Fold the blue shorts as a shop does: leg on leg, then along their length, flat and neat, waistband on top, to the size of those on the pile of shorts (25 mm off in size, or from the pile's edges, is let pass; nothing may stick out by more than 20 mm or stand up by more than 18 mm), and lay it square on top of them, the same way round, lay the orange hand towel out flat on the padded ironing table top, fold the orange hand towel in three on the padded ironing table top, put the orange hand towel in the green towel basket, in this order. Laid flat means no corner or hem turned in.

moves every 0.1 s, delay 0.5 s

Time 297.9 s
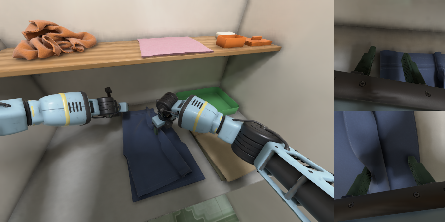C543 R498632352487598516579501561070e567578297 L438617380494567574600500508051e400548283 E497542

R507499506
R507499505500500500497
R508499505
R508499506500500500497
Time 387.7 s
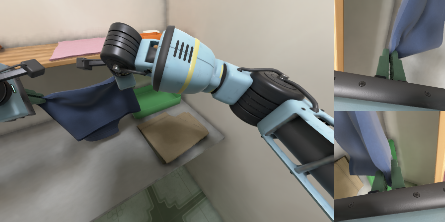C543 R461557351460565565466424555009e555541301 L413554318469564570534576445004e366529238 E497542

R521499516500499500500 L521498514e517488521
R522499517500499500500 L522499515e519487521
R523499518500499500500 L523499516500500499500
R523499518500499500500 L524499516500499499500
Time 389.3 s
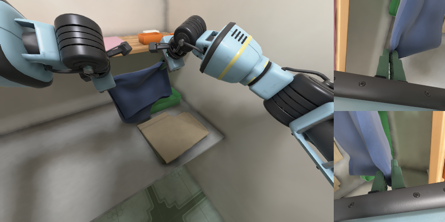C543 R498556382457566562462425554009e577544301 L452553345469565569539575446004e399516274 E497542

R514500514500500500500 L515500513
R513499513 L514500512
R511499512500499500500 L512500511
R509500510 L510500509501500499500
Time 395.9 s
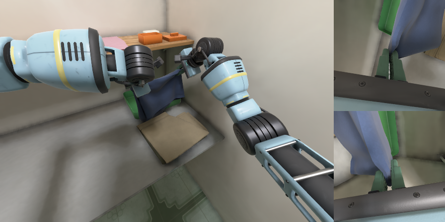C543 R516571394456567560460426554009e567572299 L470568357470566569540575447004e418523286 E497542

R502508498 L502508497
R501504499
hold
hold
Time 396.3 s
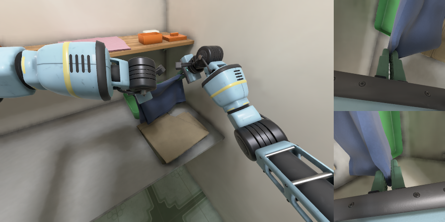C543 R517577392456567560460426553009e569577297 L472574355470566569540575447004e418526287 E497542

L500500500
hold
hold
hold
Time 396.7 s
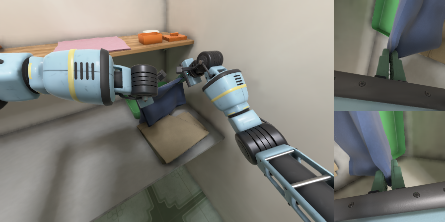C543 R518579392456567560460426554009e569578297 L472577354470566569540575447004e418527288 E497542

hold
R501502497 L501503497
R502506495e500509496 L501506495
R502508494 L502508493
R501508493 L502508493
R503509492 L502509492
R503509492501500501500 L503509492
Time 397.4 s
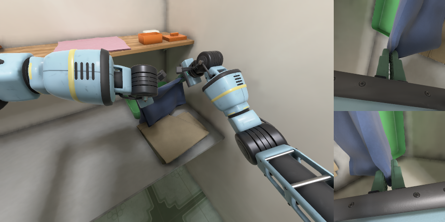C543 R518580391456567560460426553009e570579296 L472577354470566569540574447004e419527288 E497542

R504510492 L504510491501501501500
R505510492 L505511491
R506510491500500501500 L506511490
R506512490501500501500 L506511490501500501500
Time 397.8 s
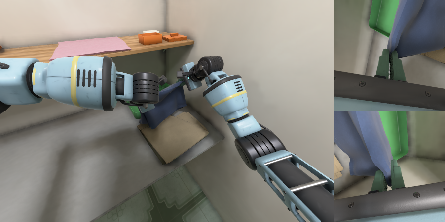C543 R519584388456567560460426553009e571584294 L473581351470566569540575447004e419528288 E497542

R507512489 L506511489
R507512488501500501500 L507512488501500501500
R507512488 L508512488501499501500
R508512488501500501500e507516488 L508512488501499501500
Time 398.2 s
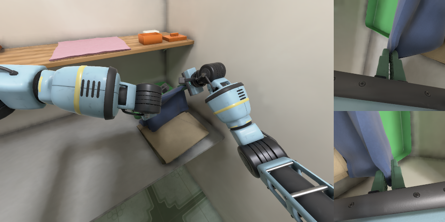C543 R521588385455566560461425553009e574590291 L475586347470565570539575447004e420531289 E497542

R508512488 L508512487501500501500
R508513488501500501500 L507513487502500501500
R509512488502500501500 L508512488502500501500
R509512488502500501500 L509512488502500502500
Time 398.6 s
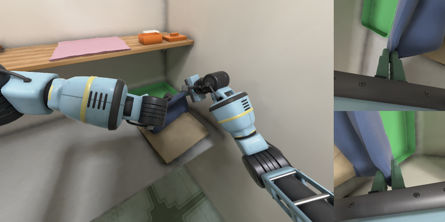C543 R524594380454564562462423552009e579597286 L479591342469563571538577448004e423533291 E497542

R509512488501500501500 L509512487
R508512488501500502500 L509512487501500501500e514504502
R508512488502500502500e508513483 L509512487502500501500e515505502
R509512488e509514484 L509512487502500501500e515508502
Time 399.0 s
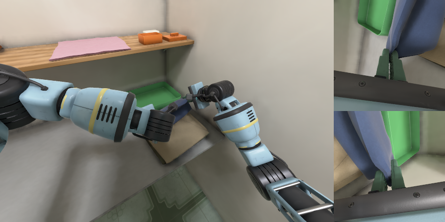C543 R528599374454562563463422550009e583603280 L482597336468561572537578450004e427537292 E497542

R509513488501500501500e509513484 L509513487501500502500e517504502
R509511488502499501500 L509511489e522496500
R509512488 L509511489502500501500
R509511489501500501500 L508511489502500501500
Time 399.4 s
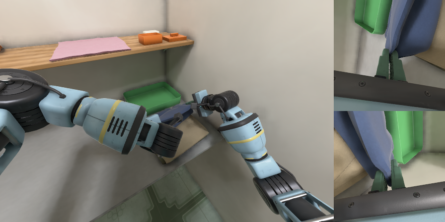C543 R532604369452560565465420548009e587609273 L486602331467559574536580452004e434540293 E497542

R508512489501500501500 L507512488
R507511490501500501500 L507510489501500501500e516503500
R506510490501500501500 L507510490e522496498
R507510490501500501500 L507509490501500501500e519499498
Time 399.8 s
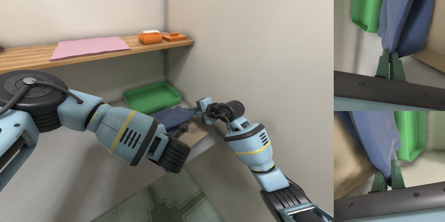C543 R536610364451558565465418546009e592613266 L490608326466557575534582454004e441540294 E497542

R507508491502500501500 L507508491
R506510492 L506510491501500501500
R506508493 L506508492
R506508492501500501500 L506508492
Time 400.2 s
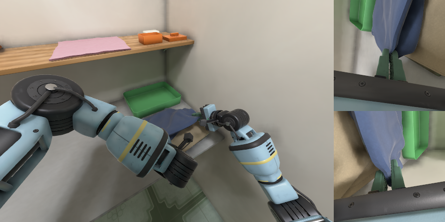C543 R539614359450556566466417545009e595616259 L494612321465555576533583455004e449541294 E497542

R505507493 L505507493501500501500
R504506494 L504506493
R502503497 L502504496
hold
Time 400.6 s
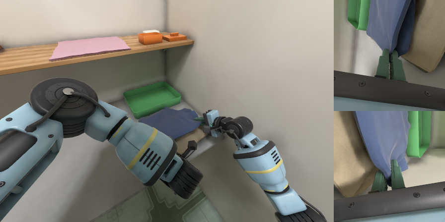C543 R542618355450555567467416544009e598618253 L497616317465554577532584456004e454545293 E497542

hold
hold
hold
hold
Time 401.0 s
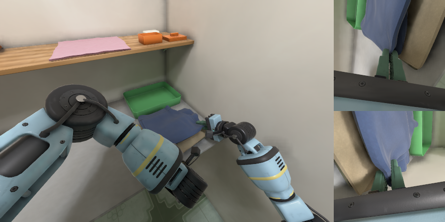C543 R544621353449554568468416543009e600619250 L498619315464553577531585457004e457547293 E497542

R500500500
L500500499
R500501498 L500500497
R499502496 L499501495
R499503495501501500500 L499502494500499500500
R499503494 L499503494
R500503493 L500503493
R501503493 L501503492
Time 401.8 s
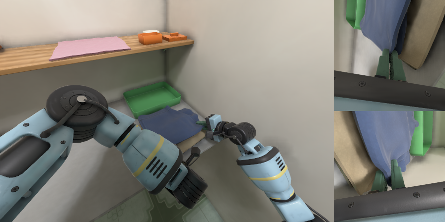C543 R544621352449554567468416543009e600619249 L498619314464553577531585457004e457547293 E497542

R501503494 L501503492
R502503494 L502503493
R502503493e500503492 L502502493
R502503493 L502502493
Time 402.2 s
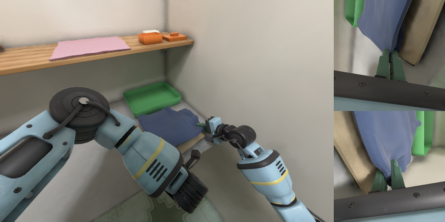C543 R543622350450553568468415543009e600620246 L498620312464553577532585457004e458549293 E497542

R502503494 L502502494
R503503496 L502501496
R502502497499500500500 L502501497
L501500499501500500500
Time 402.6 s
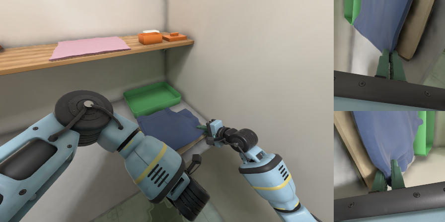C543 R544623347450553568468415542009e601621243 L499621309464553577532585457004e460550292 E497542

hold
hold
L500500499
hold
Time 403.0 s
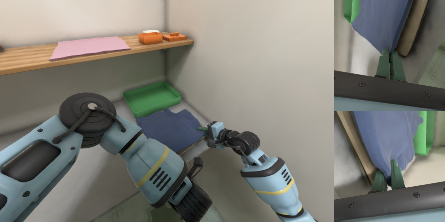C543 R545624345450552569469415542009e602621241 L500622307464553577532585457004e461551292 E497542

R500501499500500500509 L500500500500500500510
R500500499 L500500500500500500504
R500499499499500500510 L500499500500500500503
R500498500499499499504
R500500499499499499503 L500499500499500500508
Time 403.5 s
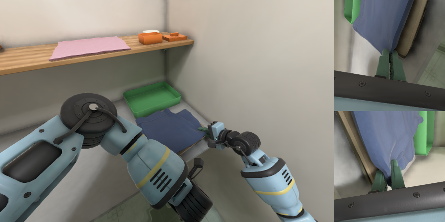C543 R545624345450552569469415542009e602621241 L500622307464552577532585458004e461551292 E497542

R500498500 L500498500
R500497500500500500508
R502499498 L501499498501500500500
R503499496 L502500497
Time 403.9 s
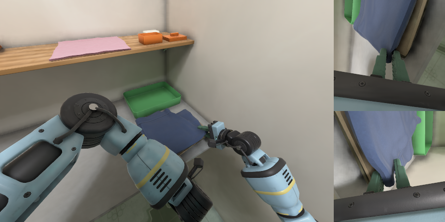C543 R545623345450553568469415542015e602621242 L500622307464552577532585458014e461551292 E497542

R505499493 L504500494501500501500
R508499490 L505499491501500501503
R510499488 L506499489
R510500488 L506500489
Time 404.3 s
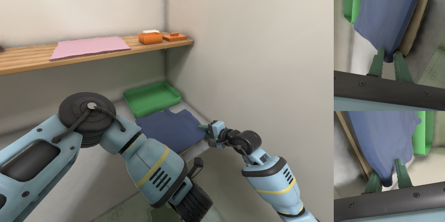C543 R545622345450553568468415542025e603621242 L500621307464552577532585458021e461551292 E497542

R508500489 L504500490
R506499491 L502500492499499500500
R503496494 L499498494498500499500
R502495496499500500497 L497495496497500497500
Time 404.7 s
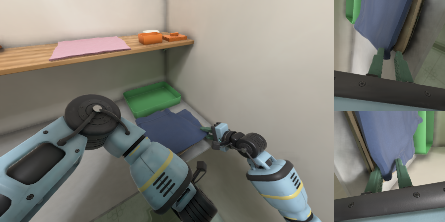C543 R548622341450553568468415542025e606620238 L502621303464551578531585458024e464552291 E497542

R500490496498500499500 L493490496495500496497e488483504
R498485497498500499497 L489485494494500496500e489472503
R497483497499500499500 L488484493494500496500e488469502
R497484497498499498497 L487485493494500496496e486468501
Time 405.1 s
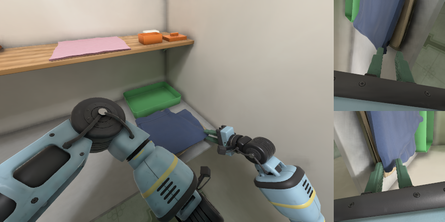C543 R551621337449553568468415542025e609619234 L503620299464552577532585457024e465553291 E497542

R496485499 L486485494493500495500e481469500
R495487501498500499497e496498513 L485487495493500494496e477471499
R493488502498500499500e494499515 L482489498493500494500e469477500
R492488504498500499496e494498518 L480489501493501494497e460484500
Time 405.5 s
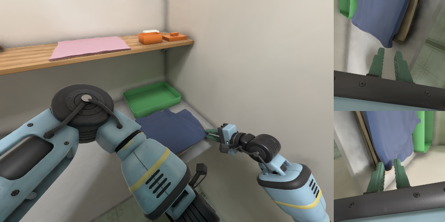C543 R551615335450555567467416544020e610618237 L499615297468561573537579451021e460543292 E497542

R491487507498500498500e493496521 L478488503493501493500e454486498
R489488509 L476489505493501493500
R488488510498500499500 L474488507493501493500
R487489512498500499497 L472489508493501493497
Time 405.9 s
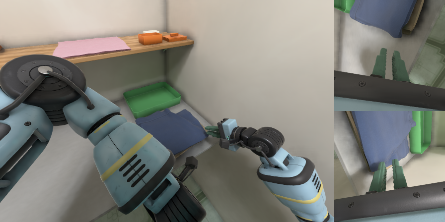C543 R548609335451558565465419547014e609617243 L492609295474570566543570443013e450531292 E497542

R486489513498500498500 L470489510494501493500
R485489515498500498495 L468489511494501493495
R484489516 L466489512493501493500e440495468
R484490516499500499500 L468490512494501493500e446498466
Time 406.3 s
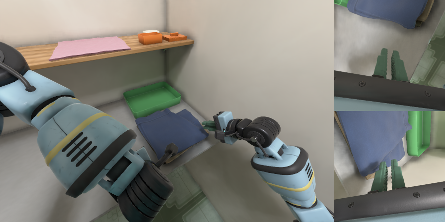C543 R544604339452561563464421549010e605615252 L482604297483579559549559435010e427525289 E497542

R490494510499500499500 L481494508497501496500
R497498503 L493499503
hold
hold
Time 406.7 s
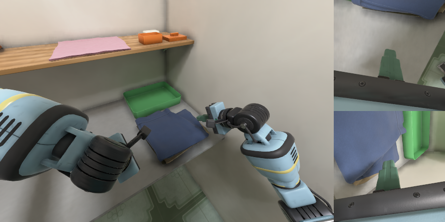C543 R537599345454563562462423551000e599612263 L467599301493586551553546429000e400523278 E497542

R501505503500501499500
R502510506500502498500
R504514509500502497500
R504515510500503497500
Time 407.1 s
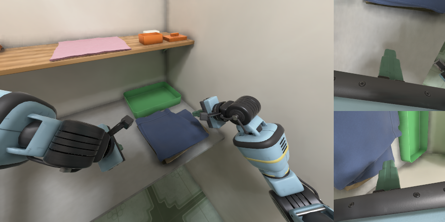C543 R535598348454564561461424552000e596610267 L462597303497587548554542427000e391523272 E497542

R504516511500504497500e495504499
R504517511500503496500e494504499
R504518512500503496500
R504518512501504496500
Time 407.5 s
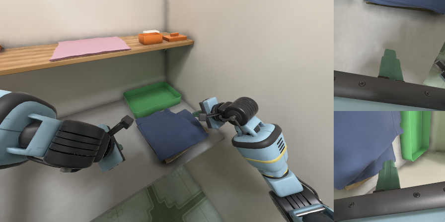C543 R536601350457566562460425553000e596611267 L462597304496587548554543427000e392523273 E497542

R504517511500504496500
R504515510500503497500
R504513509500503497500
R503512507
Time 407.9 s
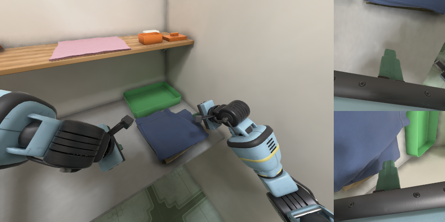C543 R537609355464568564459427555000e594612266 L462597303496587549554543427000e392523273 E497542

R501506504500501499500
hold
hold
R499500500
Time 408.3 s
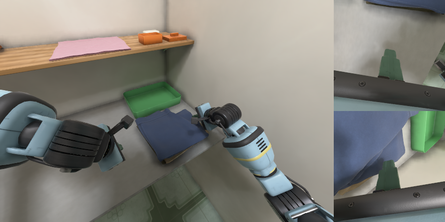C543 R539616360471570566458429557000e593612267 L462597303496587549554543427000e392523273 E497542

R497503499
R496506497
R496508497
R496508498
R498508499
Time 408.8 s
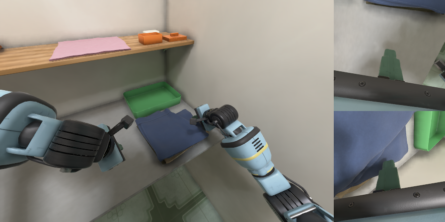C543 R539618361472570566458429557000e593612267 L462597303496587548554543427000e392523273 E497542

R499507500
R500504500
R500502500
R500502500
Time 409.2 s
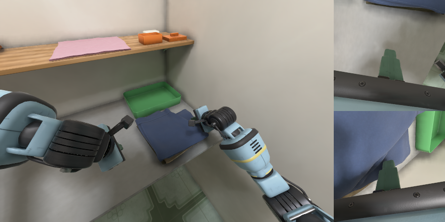C543 R538620360473570566458429557000e592613265 L462597303496587548554543427000e392523273 E497542

hold
R500501500
R500502500
R502502499
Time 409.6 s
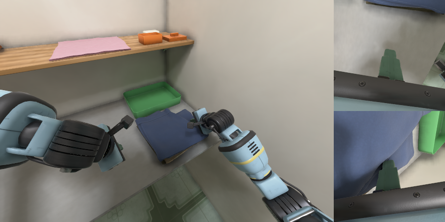C543 R537623360472570566458429557000e592614265 L462597303496587548554543427000e392523273 E497542

R503502497
R504502496
R505502496
R505502496
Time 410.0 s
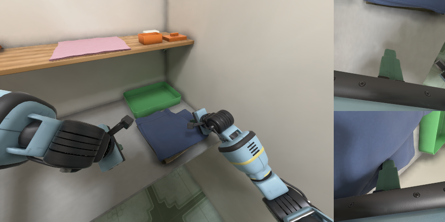C543 R537623360472570566458429557000e592614264 L462597303496587548554543427000e392523273 E497542

R506502495
R507502495
R507502495
R507502495
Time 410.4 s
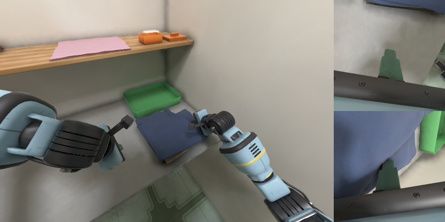C543 R539623359472569566458429557000e594614263 L462597304496587549554543427000e392523273 E497542

R506502495
R506502495
R506502495
R505502496
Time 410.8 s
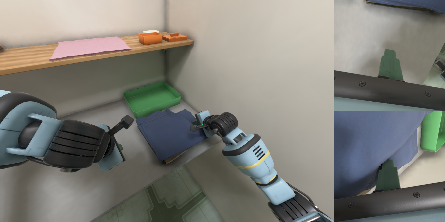C543 R541623357472569566458429557000e596615261 L462597304496587548554543427000e392523273 E497542

R505502497
hold
R502502499
hold
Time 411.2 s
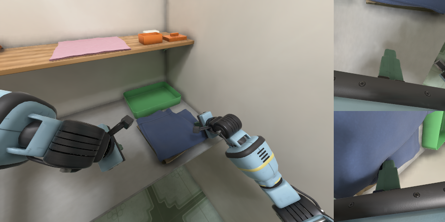C543 R543623355472569567458429557000e598615259 L462597303496587548554543427000e392523273 E497542

hold
hold
L502501505499497499500
L503502510499494498500
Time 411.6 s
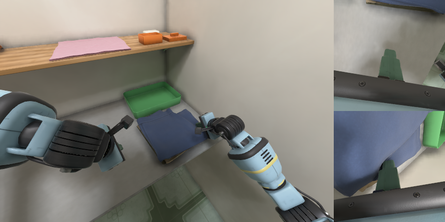C543 R544623354472569566458429557000e599615259 L462597303496587548554543427000e392523273 E497542

L504502512499493498500
L505502513499492497500
L505503515499491497500
L505503516498491497500
L506503517498491497500e510500507
L506503518499490497500
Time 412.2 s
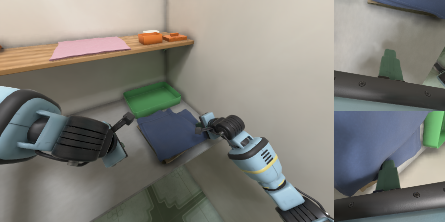C543 R544623354472569566458429557000e599615259 L463598307495588547560540431000e394524274 E497542

L506503519499489497500
L506504519498488496500
L507504520499488496500
L507504521499488496500
